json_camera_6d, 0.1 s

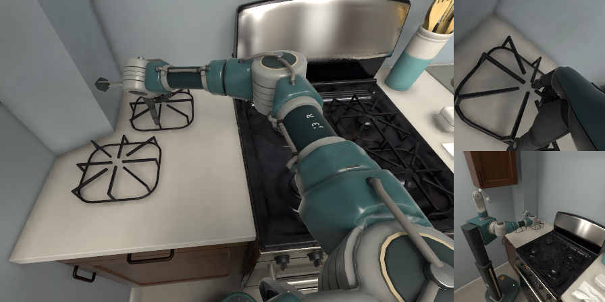R -229 -143 733, 0 58 82, -9 -81 58, 70, tips 15 -12 123, 15 102 125, 6 44 74, -10 40 66, -21 39 59. Base. Head -31 52. Camera 555, 0 -61 -79
{"arm": {"position": [-0.229, -0.143, 0.733], "rotation": [-0.996, 0.076, -0.053, -0.092, -0.812, 0.576], "gripper": 0.070, "thumb": [0.015, -0.012, 0.123], "index": [0.015, 0.102, 0.125], "middle": [0.006, 0.044, 0.074], "ring": [-0.010, 0.040, 0.066], "little": [-0.021, 0.039, 0.059]}, "base": [0.000, 0.000, 0.000], "head": [-0.537, 0.908]}

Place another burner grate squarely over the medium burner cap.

{"arm": {"position": [-0.230, -0.134, 0.742], "rotation": [-0.996, 0.075, -0.054, -0.092, -0.813, 0.575], "gripper": 0.071, "thumb": [0.015, -0.012, 0.123], "index": [0.015, 0.106, 0.123], "middle": [0.006, 0.043, 0.073], "ring": [-0.010, 0.040, 0.066], "little": [-0.022, 0.039, 0.059]}, "base": [0.000, 0.000, 0.000], "head": [-0.536, 0.908]}
